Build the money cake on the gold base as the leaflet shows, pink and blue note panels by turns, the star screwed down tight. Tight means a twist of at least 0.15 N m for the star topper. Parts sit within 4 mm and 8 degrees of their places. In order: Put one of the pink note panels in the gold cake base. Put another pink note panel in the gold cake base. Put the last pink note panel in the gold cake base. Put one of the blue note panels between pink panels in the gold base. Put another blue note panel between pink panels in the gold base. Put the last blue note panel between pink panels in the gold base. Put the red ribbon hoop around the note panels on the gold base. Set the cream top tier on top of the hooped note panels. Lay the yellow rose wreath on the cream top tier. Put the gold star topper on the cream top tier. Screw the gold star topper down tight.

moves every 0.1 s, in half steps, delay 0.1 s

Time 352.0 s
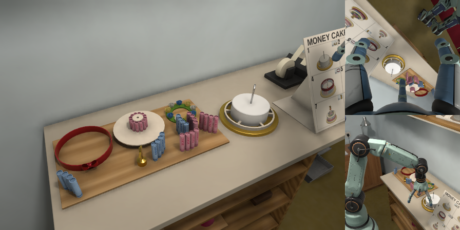C539 R615570379500600499425499434142t500418647i571541647m429541647e605472300

hold
B502502500
B507507500
B514514500
B521520500
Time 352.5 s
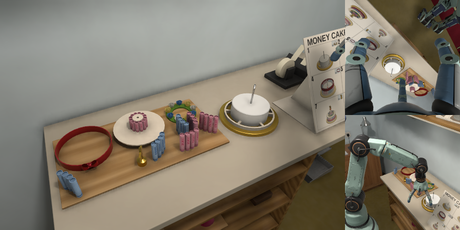C539 R613570379500600499425499434142t500418647i571541647m429541647e603472300

B526526501
B530530501
B533533500
B535534500
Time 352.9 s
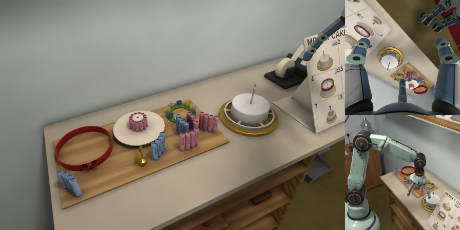C539 R595570381500600499425499434142t500418647i571541647m429541647e588472301

B534533501
B532531501
B528528500
B524524500
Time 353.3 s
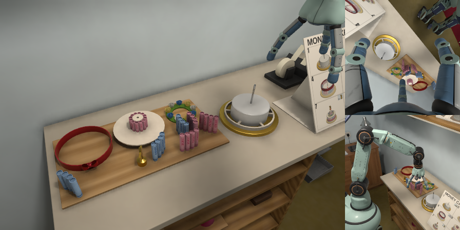C539 R575570382500600499425499433142t500418647i571541647m429541647e568472302

B518518500
B512511500
B505504500
hold
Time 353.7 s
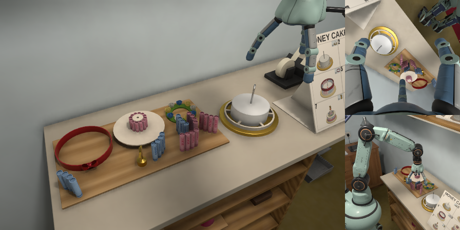C539 R564570383500600499425500434142t500418647i571541647m429541647e556472303

hold
hold
hold
R483520507500508500500t500504500i496498500m504498500
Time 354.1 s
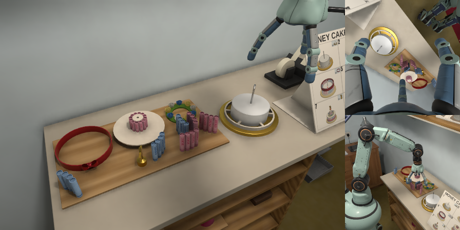C539 R565570383500600499425499433142t500418647i571541647m429541647e556472303

R463542514500516500500t500512500i490494500m510494500
R446560521500524500500i490494500m510494500
R436570527500530500500t500510499i491495499m509495499
R431578529502532501500t500506500i491495500m509495500
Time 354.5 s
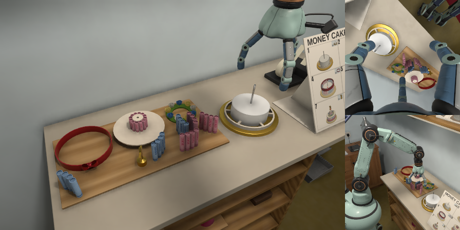C539 R556580386500600499417500445124t500430647i561535647m439535647e554474309

R429580528502532501500t500505500i490495500m510495500
R427578527502532501500t500505500i490494500m510494500
R426580529502534501500t500507500i490494500m510494500
R431578529502532501500t500508500i490494500m510494500
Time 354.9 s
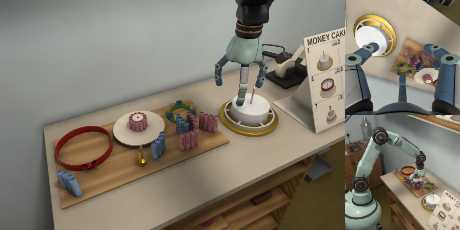C539 R541597392501600499406501467102t500437647i549529647m451529647e549481322

R431576527501532503500t500508500i490494500m510494500
R443562522501526503500t500508500i490494500m510494500
R458548516502520501500t500508500i490494500m510494500
R477526508t500509500i489494500m511494500
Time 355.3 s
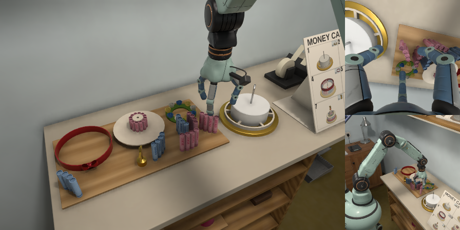C539 R527612398501600499401501488077t500447647i538522647m462522647e542491334

R494506503502504501500t500511500i490494500m510494500
Rt500512500i495497500m505497500
Rt500512500i496498500m504498500
Rt500512500
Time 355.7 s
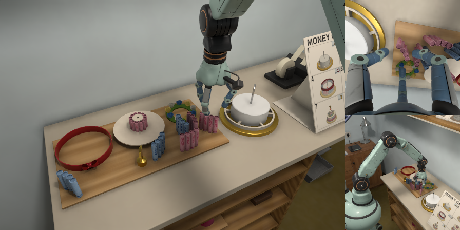C539 R525614399500600500400500491053t500460647i528516647m472516647e540493336

Rt500506498i489494496m511494496
Rt500504500i499499500m501499500
R500510500
R500526500
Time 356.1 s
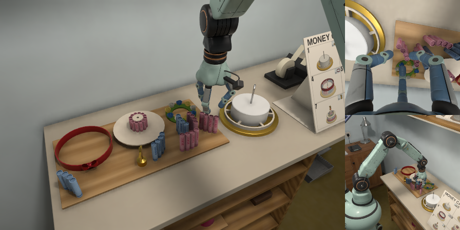C539 R525614399500600500400500491039t500469646i523513646m477513646e540493335

R500538500
R500540500i501501500m499501500
R500532500t500512500i489494500m511494500
R500514500i489494500m511494500
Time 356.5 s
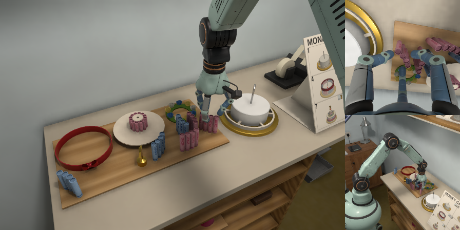C539 R525622398500600500400500491043t500470647i525515647m475515647e539496339

Rt500513500i489494500m511494500
Rt500503499i497498499m503498499
Rt500501499i497498498m502499498
Rt500503499i495497498m504498498
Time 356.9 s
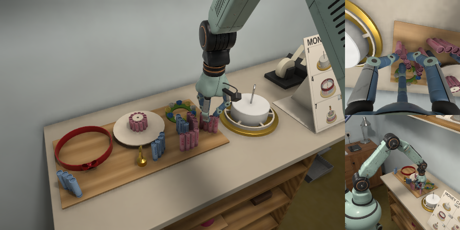C539 R525623398500600500400500491020t500483647i516509647m485508647e539497340

R506486501
R520462501
R546446502500492500500
R581442504500480500500
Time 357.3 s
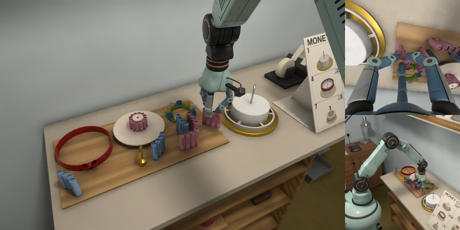C539 R528618399500600500400500490015t500485646i515509647m487506645e541495338

R608446505500470500500
R617456505500468500500
R604474505500474500500
R572496504499484497500
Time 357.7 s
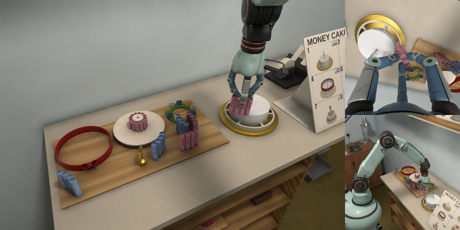C539 R551607400499600501405499470015t500485646i515509647m487506645e551488333

R542508502499492497500
R517506502
R504502500
hold
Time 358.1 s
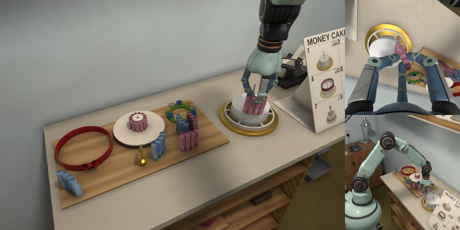C539 R559608400500600500407500464015t500485646i515509647m487506645e555488334

hold
R505510498494498503500
R510524498491498509500
R511540501500500513500
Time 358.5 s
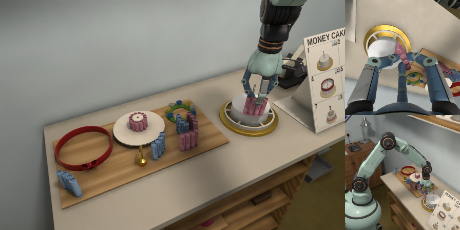C539 R560610400498600497407497464015t500485646i515509647m487506645e555489335

R509550500508504515500
R505542498508504511500
R503528499
R504512502501490498500
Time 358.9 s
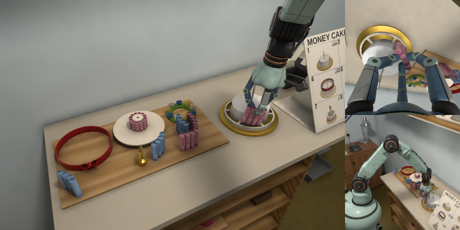C539 R561619400489599500407490465015t500485646i515509647m487506645e559493339

R506506501499482493500
R502506501498488490500
R494510503497500489500
R488514505493506487500
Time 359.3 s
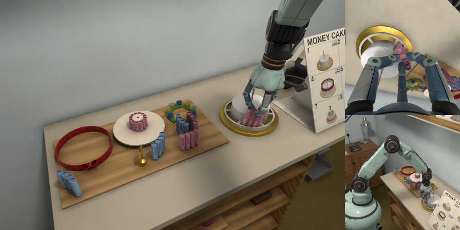C539 R562621400494600499409494458015t500485646i515509647m487506645e558494341

R487514507490508488500
R491508504493506492500
hold
hold
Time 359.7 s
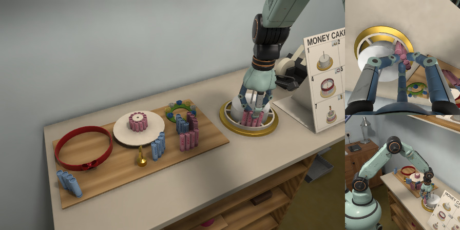C539 R560623401501600494407499462015t500485646i515509647m487506645e555497344

hold
Ri497497499m501501500
Ri499499500
Rt500499500i501501500m499501500
Rt500496500i503502500m497502500
Rt500494500i504503499m495503500
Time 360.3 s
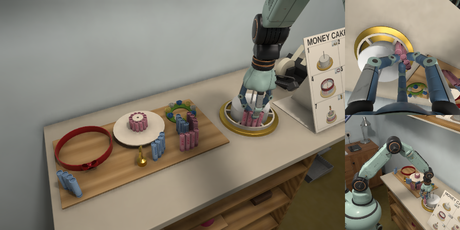C539 R560623401501600494407499462016t500485646i516509648m487506645e555497344

Rt500491500i506503499m493505500
Ri504502500m494504501
Rt500497500i502501500
hold
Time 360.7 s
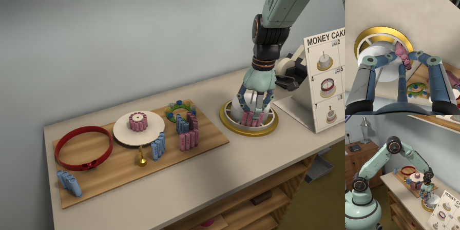C539 R560623401501600494407499462030t500477646i521512647m481510646e555497344

hold
R498494499
R496476500
R489454499500502500500
R472430497503522499500t500501500i497498499m503499499
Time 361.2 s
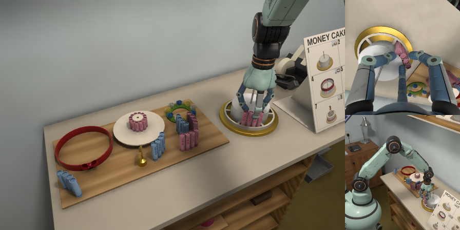C539 R560621401501600494407499462032t500476646i521512647m479511646e555496342

R454422494503540499500t500502501i498499500m502500501
R424444490503546499500t500501500i497498499m502499499
R404480490503546499500t500499500i501500500m499500500
R401504491503556499500t500501500i500500501m500500501
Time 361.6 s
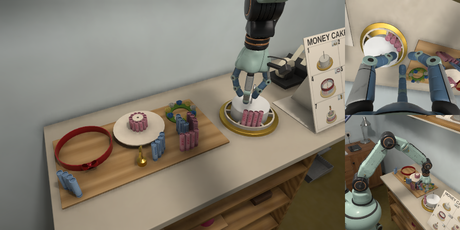C539 R549606399501600496401500486028t500478647i519511646m481511646e551489334

R404518490503570499500i500500501m500500501
R406528489504574502500t500501500
R406532489505568503500
R421528490504554502500
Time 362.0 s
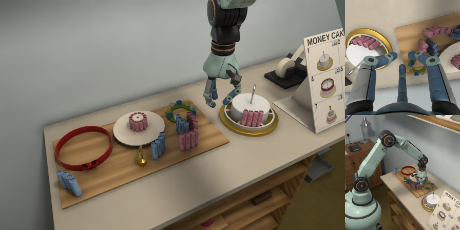C539 R528610397501600498406501534028t500478647i519511647m481511647e542490333

R442522494502538501500
R468512497502520501500
hold
R500500500
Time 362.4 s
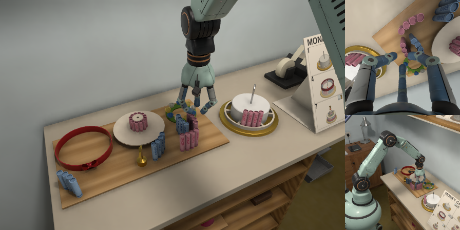C539 R514614396501600500420501560028t500478646i519511647m481511647e536493334

R500500500499500502500
hold
hold
R500520500500502500500
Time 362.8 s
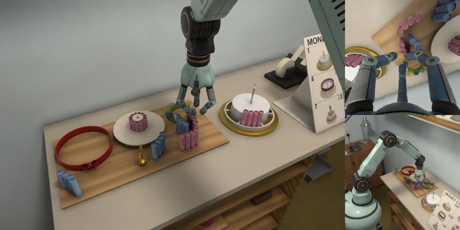C539 R514614396500600500420500561028t500478646i519511647m481511647e536493334

R497538501
R497542501
R499534502
R500520500
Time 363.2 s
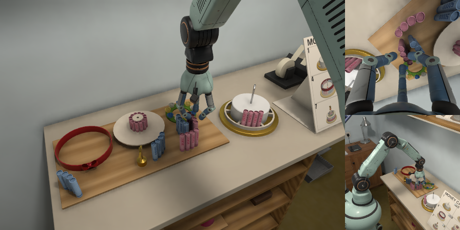C539 R514621396500600500421500561028t500478646i519511647m481511647e534496337

hold
hold
hold
R498500499t500501500i497498499m503499499
